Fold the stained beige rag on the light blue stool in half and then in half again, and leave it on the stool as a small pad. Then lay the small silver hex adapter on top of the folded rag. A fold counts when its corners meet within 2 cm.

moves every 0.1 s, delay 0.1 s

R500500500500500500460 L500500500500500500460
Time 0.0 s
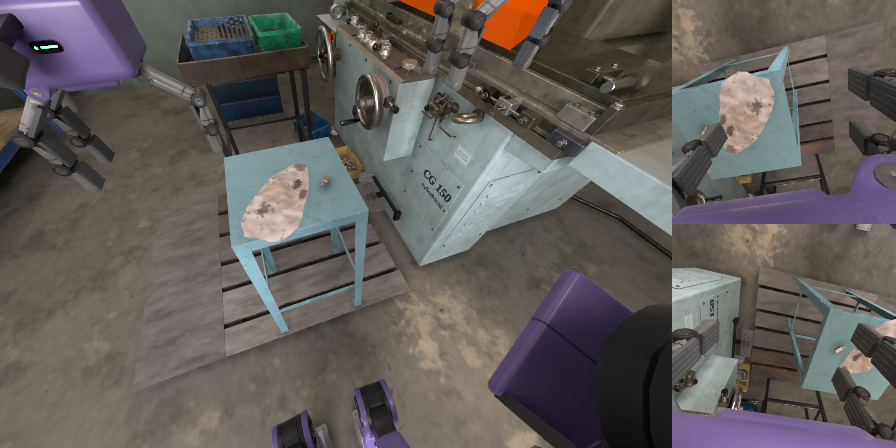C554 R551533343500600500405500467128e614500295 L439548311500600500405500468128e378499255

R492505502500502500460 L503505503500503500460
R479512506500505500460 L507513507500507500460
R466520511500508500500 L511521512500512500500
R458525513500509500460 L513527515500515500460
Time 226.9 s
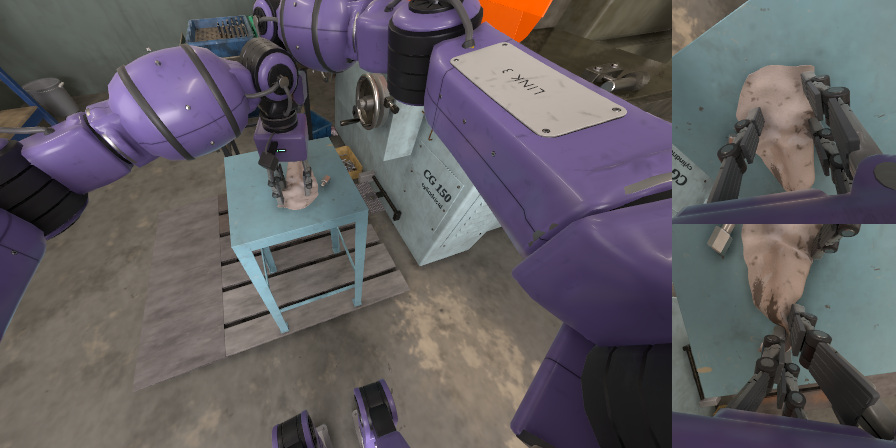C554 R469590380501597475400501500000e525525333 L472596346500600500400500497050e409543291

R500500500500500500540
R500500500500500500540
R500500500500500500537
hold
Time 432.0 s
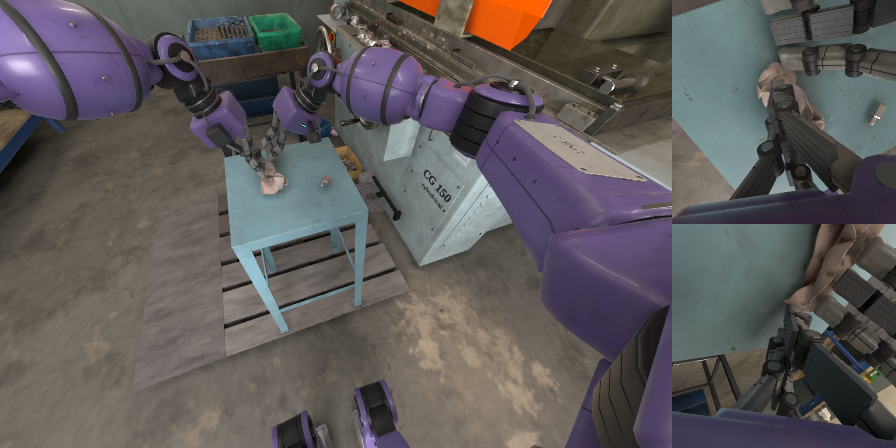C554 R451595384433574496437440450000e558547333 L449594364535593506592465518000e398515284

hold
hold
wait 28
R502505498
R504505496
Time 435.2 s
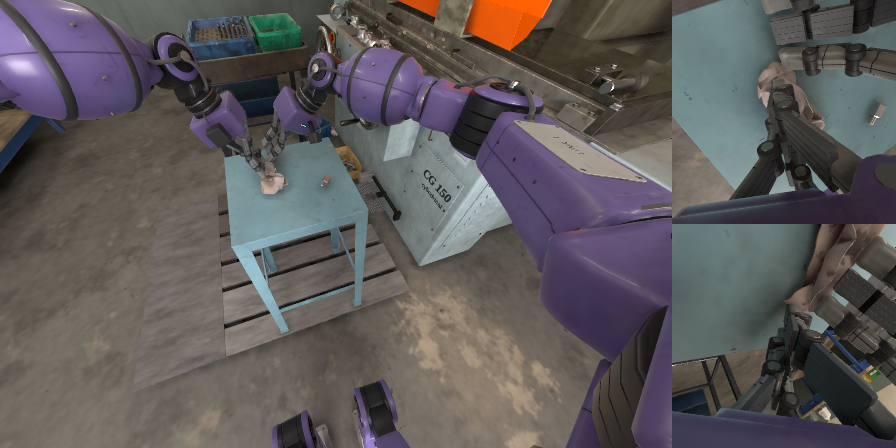C554 R451595384432574496437440451000e558547333 L449594364535593506592465518000e398515284

R505505495
R504505495
R503505497
hold
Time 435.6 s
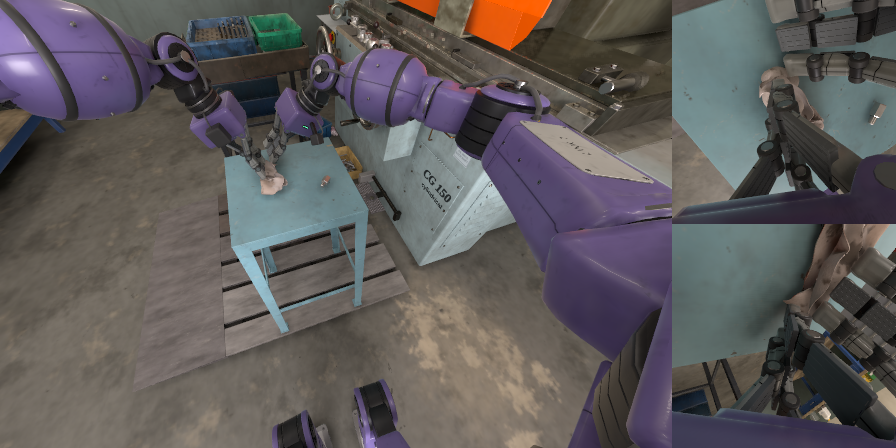C554 R452595382432574496437440451000e560547332 L449594364535593506592465518000e398515284

hold
hold
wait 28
L499503499
L499505499
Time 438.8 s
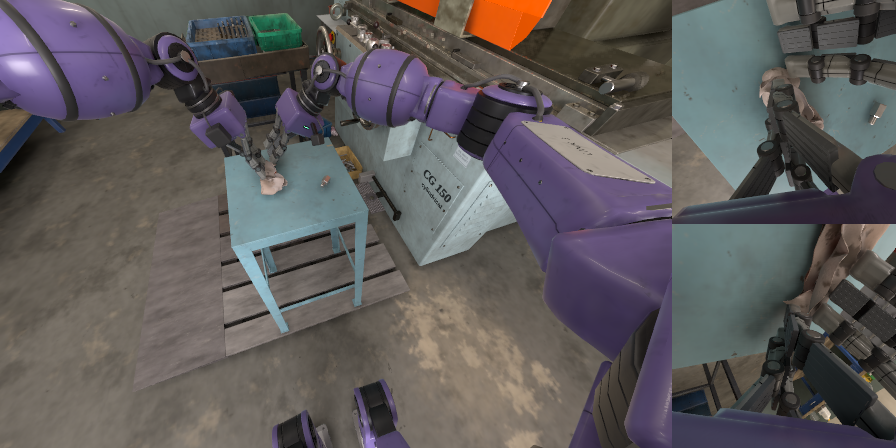C554 R453595382432574496437440451000e560547332 L449594364535594506592465518000e398515284

L499506499
L499505499
L499505499
L500505500
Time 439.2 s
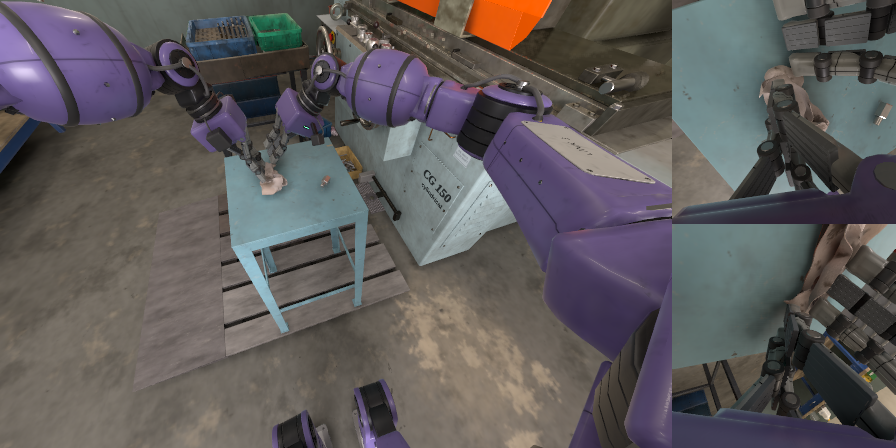C554 R453595382432574496437440451000e560547332 L448596363535593507592464518000e397516284

hold
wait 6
L499502500
hold
hold
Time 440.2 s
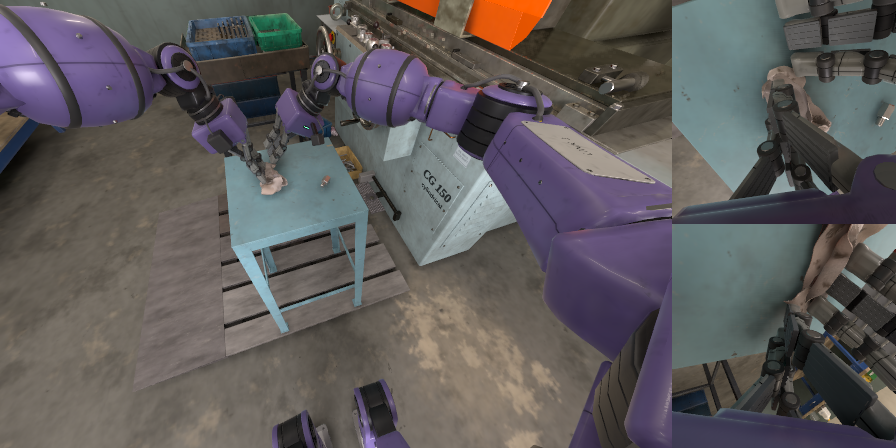C554 R453595382432574496437440451000e560547332 L448597363535593506592464518000e397516284

hold
hold
hold
hold
hold
hold
hold
hold
hold
hold
hold
hold
hold
hold
hold
hold
hold
hold
hold
hold
hold
hold
hold
hold
hold
hold
hold
hold
hold
hold
hold
hold
hold
hold
L500502501
L500503501
L500504500
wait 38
R500500500
R501496500501501499500
R506490501501502498500
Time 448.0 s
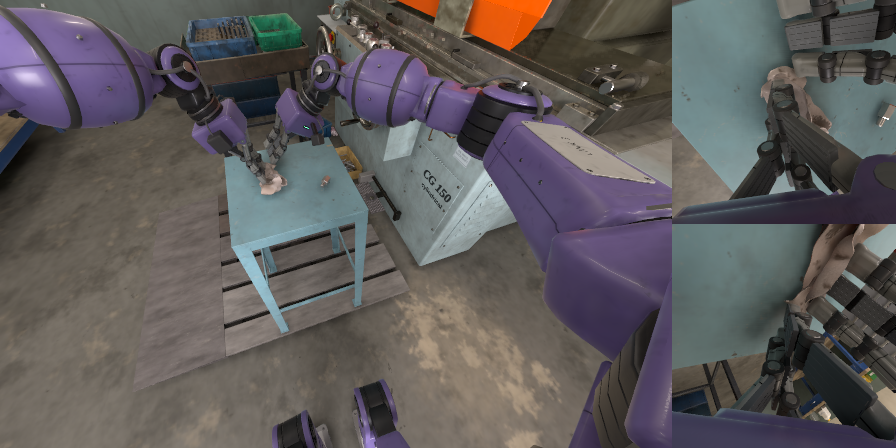C554 R453595382433574496437440451000e561546332 L448597363535593506592464518000e397516284

R512487502499503495500 L500504500
R514487502499503494500
R512490502499503495500
R508495502499502497500
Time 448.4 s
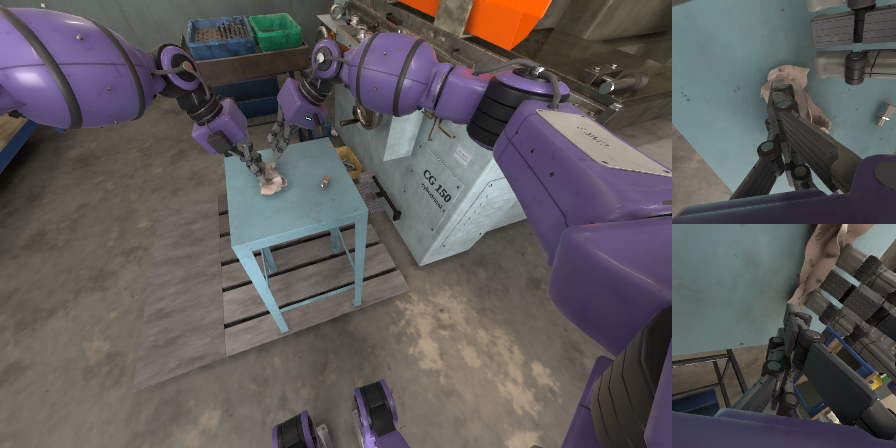C554 R458590383438578499431444454000e564541333 L448597363535593506592464518000e397516284

hold
hold
hold
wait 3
R501500500500500499534
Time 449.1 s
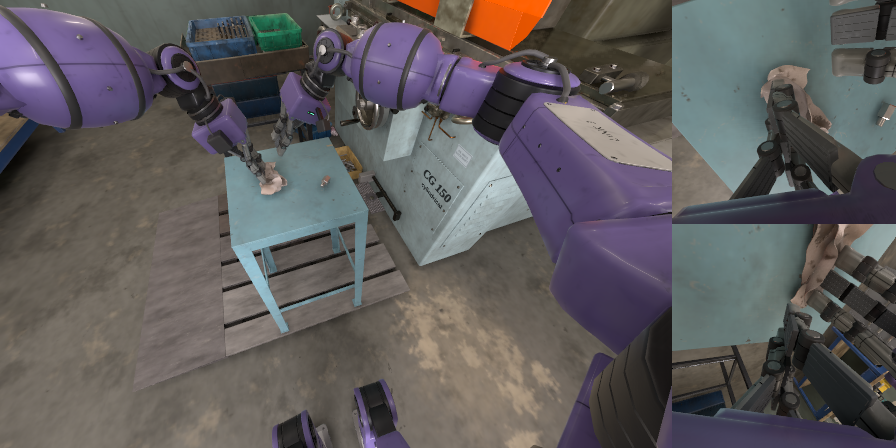C554 R459589383439579499429445455000e564540333 L448597363535593506592464518000e397516284

R506499495499502496500
R513497489498505492500
R519496484498507489500
R522496481498508487500
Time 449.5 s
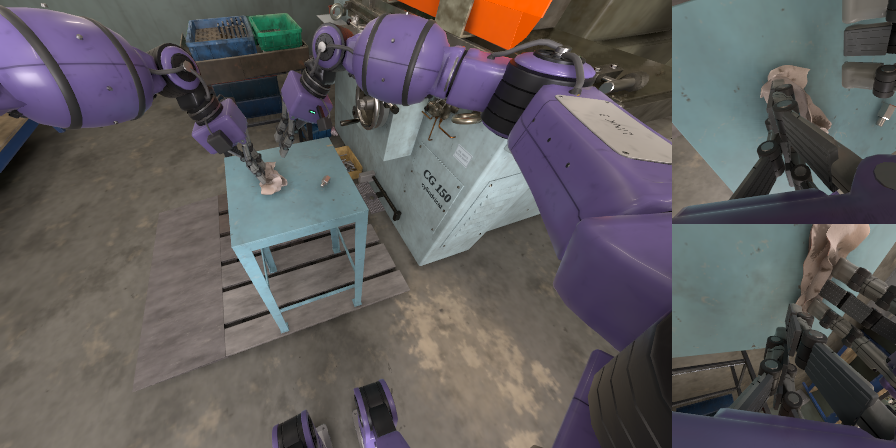C554 R464588378448585501421452461009e567535332 L448597363535593506592464518000e397516284

R523495480497508486500
R523495479497508486500
R524495479496508486500
R524495479496508485500e502481499
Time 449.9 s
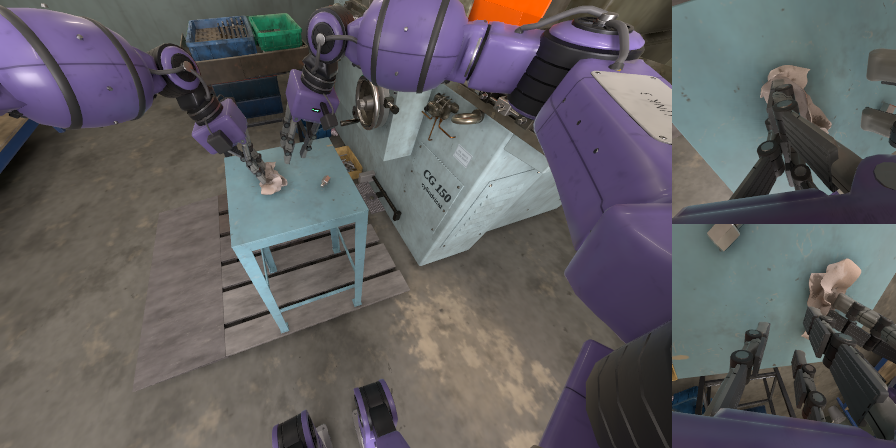C554 R474585369466594503409468473034e571528331 L448597363535593506592464518000e397516284

R524495480497508485500
R523495480497508485500 L499504500
R523495480496508486500
R522495480496508486500
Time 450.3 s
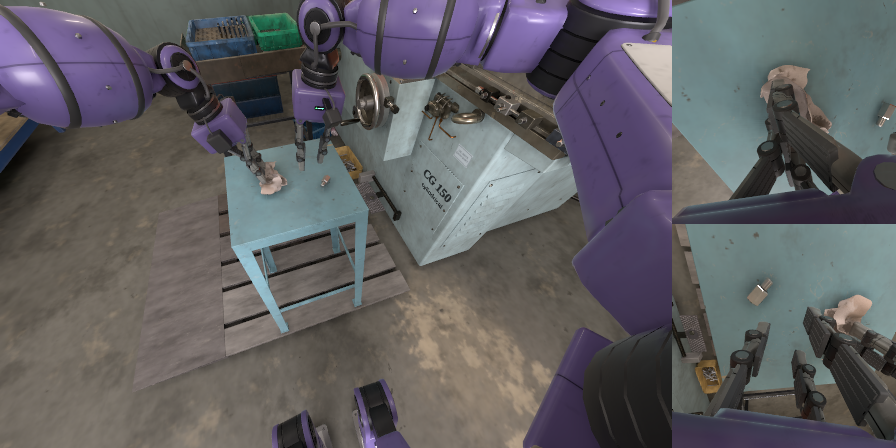C554 R485582360487599503402488486034e572521330 L448597363535593506592464518000e397516284

R518495484497506488500
R512497489498504492500
R506499494498502496500
hold
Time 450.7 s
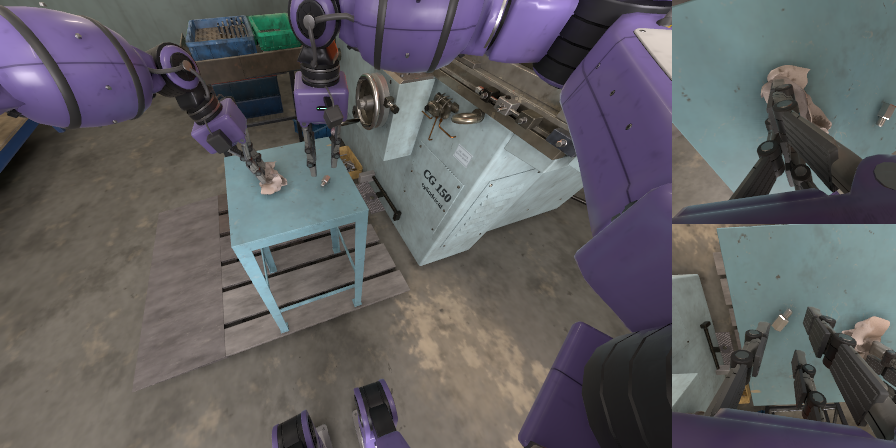C554 R491581355499600500400499493034e572518330 L448597363535593506592464518000e397516284

hold
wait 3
R500501501
hold
hold
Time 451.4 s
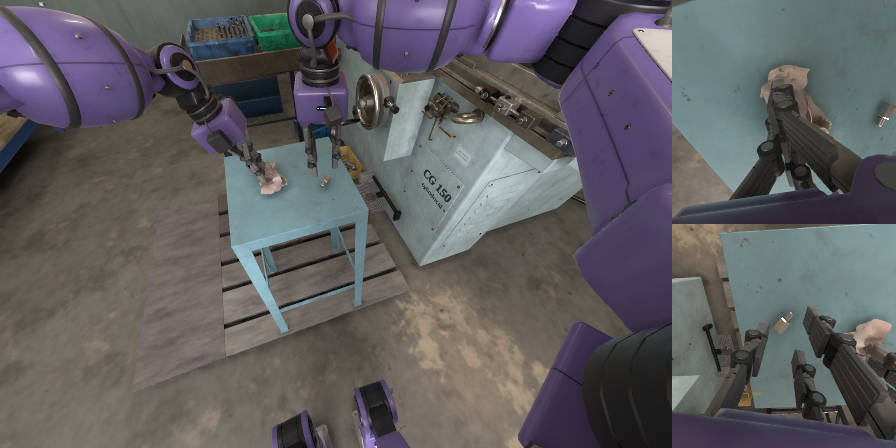C554 R491581355500600500400500493034e571519330 L448597363535593506592464518000e397516284

hold
L500500500
L500497500
L500494501499500500500
L499491501
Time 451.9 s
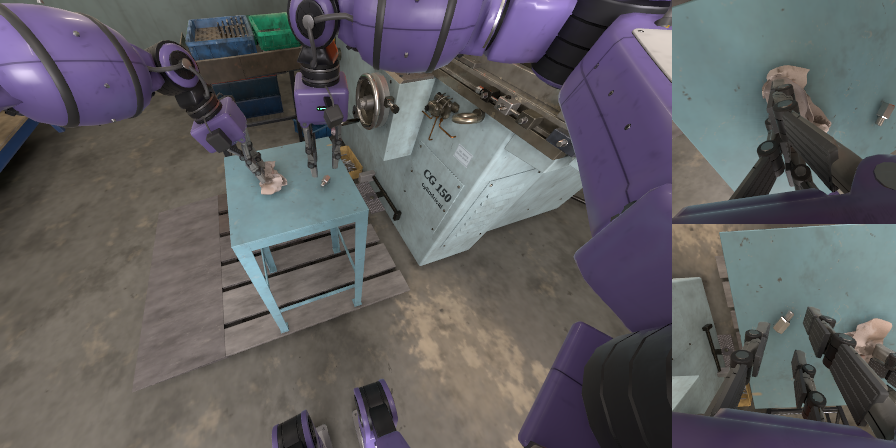C554 R491581355500600500400500493034e572519330 L448595363535594506592465519000e397515283

L498488501
L495487500
L493486500
L493486500
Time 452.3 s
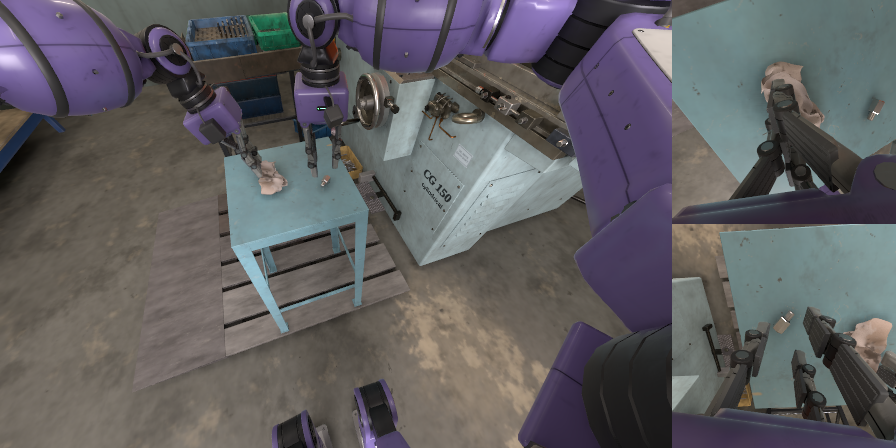C554 R491581355500600500400500493034e572519330 L446589363535593506592464519000e397513282

L496491500e499493497
Le501496500
hold
hold
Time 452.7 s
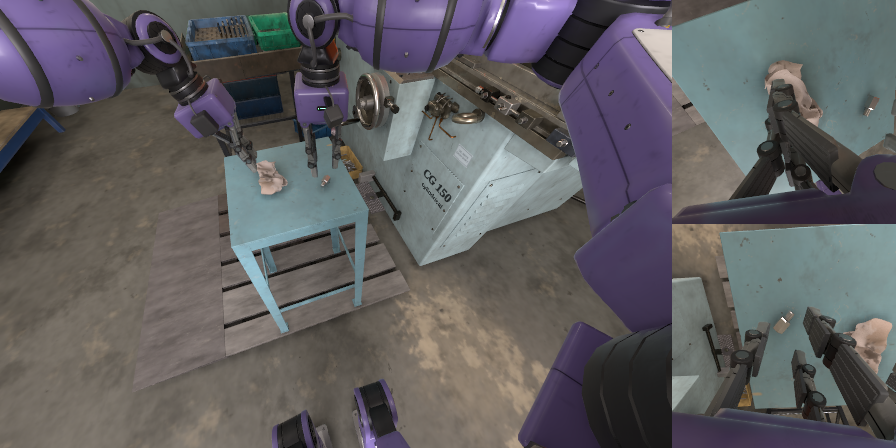C554 R491581355500600500400500493034e572519330 L445587363535593505592465519000e397511282

hold
L500500500
hold
L500500500
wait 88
R500502500500500500506 L500500501
R500513499 L503502505496501502500
R500524498500499500500 L507505509492502503500
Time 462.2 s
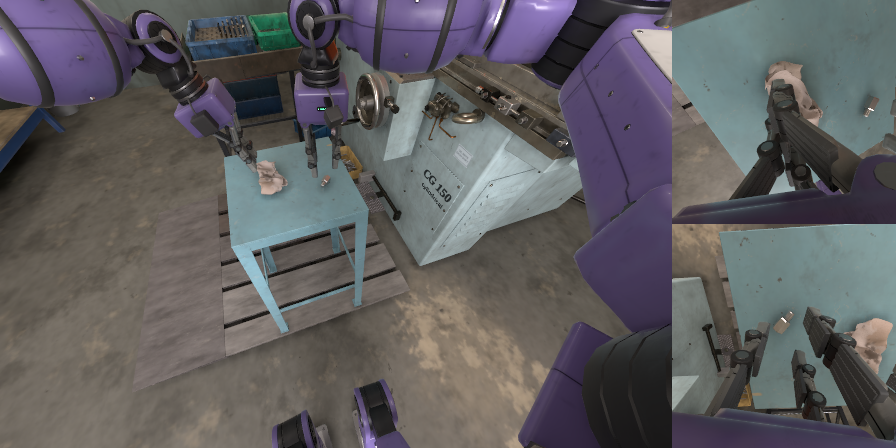C554 R491585355500600500400500493034e572520331 L446588365534594501592467519000e399512284

R501526499 L509507510491502504500
R500521500e498506501 L507507509492502504500
R500517499 L504506504495501502500
R500514499 L501507500
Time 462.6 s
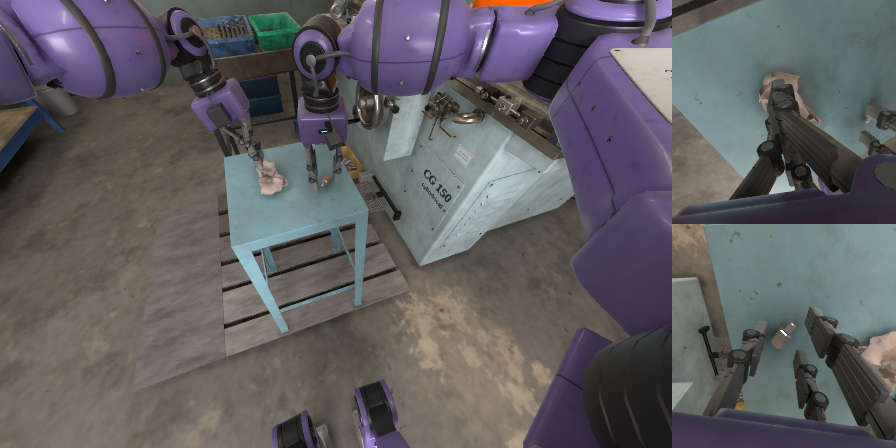C554 R491594354500600500400500493040e571523331 L449591367530595491594472520000e410516292

R500509499 L499508499
L500508499
R500500500 L500507499
L499506499
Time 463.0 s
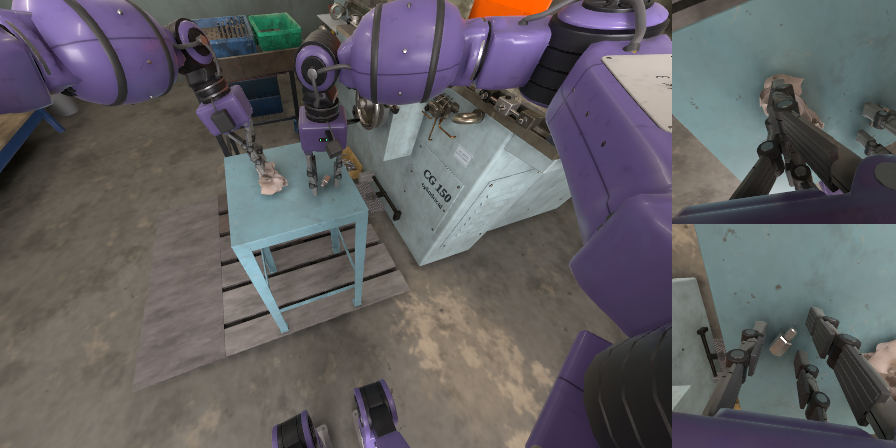C554 R491596354500600500400500492040e571524331 L449594367530595491594472520000e410518292

L499506499
L500505499
L500503500
hold
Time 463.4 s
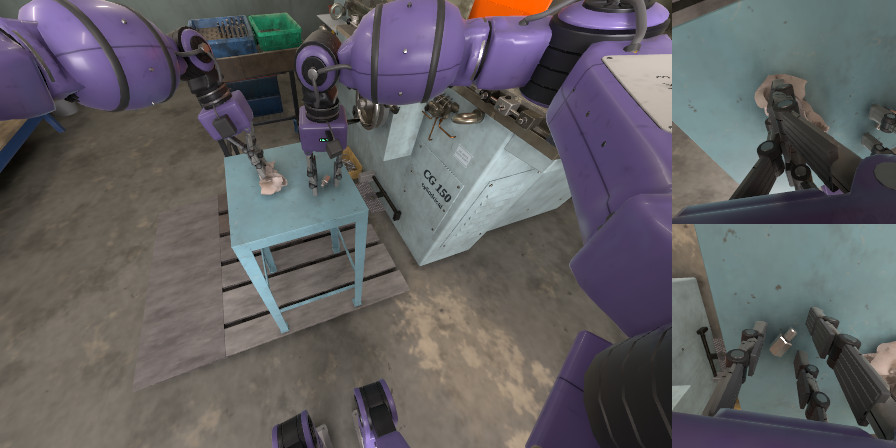C554 R491596354500600500400500492040e571524331 L448596367530595491594472520000e410519292

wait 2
L500497500
L500494499
L500491497
L500490495
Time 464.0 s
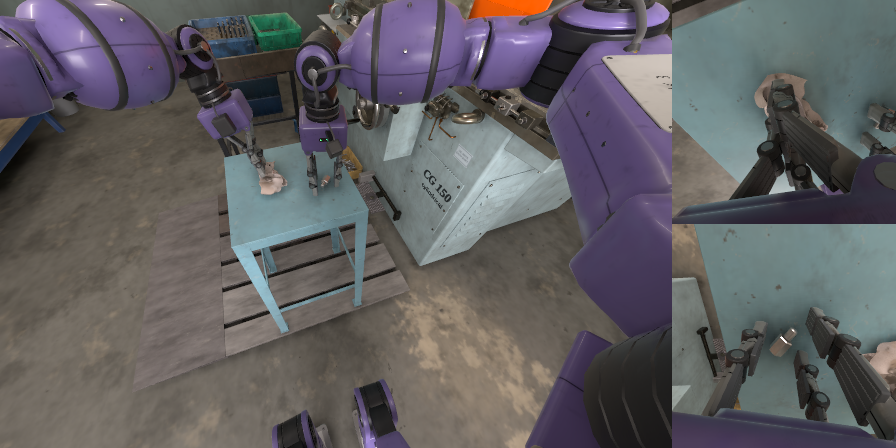C554 R491596354500600500400500492040e571524331 L448594366530595492594472520000e409517292

L499489494
L499490493
L500494495
hold
